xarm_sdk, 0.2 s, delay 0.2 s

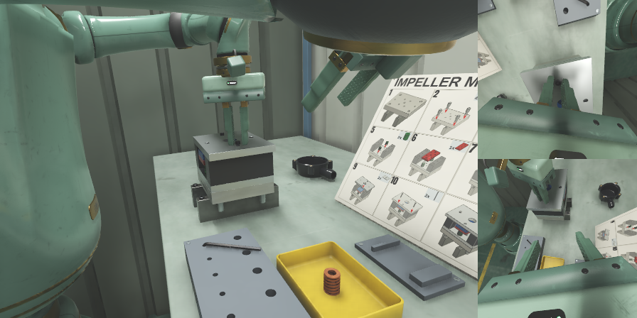R 510 -117 248, -23 67 -71, 95 32 0, 70. L 419 53 171, 0 0 -100, -90 43 0, 16. Base. Camera 265 -479 287, 26 92 -27, 95 -29 -7
right.set_servo_cartesian([510.2, -117.2, 248.1, -179.6, -45.0, 108.4])
right.set_gripper_position(540)
left.set_servo_cartesian([418.7, 52.7, 171.0, 179.9, 0.2, -115.7])
left.set_gripper_position(122)
base.move(0.0, 0.0, 0.0)

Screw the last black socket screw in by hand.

right.set_servo_cartesian([510.2, -117.2, 248.2, -179.7, -45.0, 108.5])
left.set_servo_cartesian([418.0, 53.9, 171.7, 180.0, 0.2, -67.1])
base.move(0.1, 0.2, 0.0)
